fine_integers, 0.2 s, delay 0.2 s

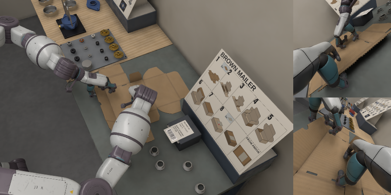R 799 -24 5, 0 0 -100, 21 98 0, 31, tips 24 23 135, 24 93 137, 9 55 93. L 676 97 27, 17 -6 -98, -94 29 -17, 30, tips 25 -23 133, 24 -93 135, 8 -54 93. Base. Camera 488 -785 1201, 26 53 -81, 90 -44 0
79909,-2436,459,3301,31197,-33,3091,2402,2252,13527,2409,9313,13653,881,5454,9333,67627,9697,2691,-17992,24432,-2200,2967,2463,-2342,13332,2442,-9269,13481,834,-5430,9272,0,0,0

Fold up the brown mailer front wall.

79642,-2533,-1384,3205,31257,-626,3666,2382,2208,13495,2209,10482,14243,879,5372,9270,73597,9350,5041,-18003,24446,-2193,2953,2399,-2422,13307,2439,-9278,13485,835,-5394,9316,2,-6,1
